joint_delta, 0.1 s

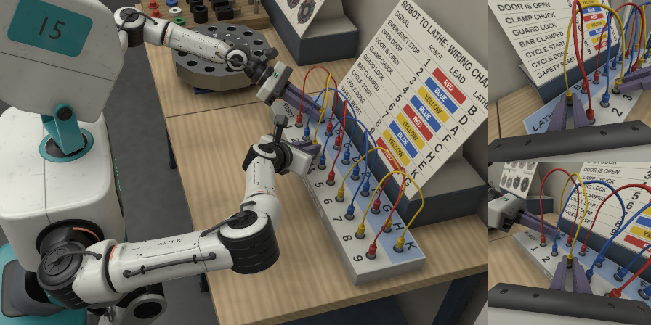R joints 107 17 -114 96 -143 34 83, 623 85 70, 71 52 -47, 60 -80 1, 14. L joints 106 53 -116 87 -58 16 -24, 687 210 71, 71 -53 -46, -60 -80 -1, 14. Torso joints 221. Base. Camera 184 -823 973, 20 69 -69, 96 -28 0

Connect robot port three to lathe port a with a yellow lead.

R490491487489502492502486 L480494502489504501490486 B500500500
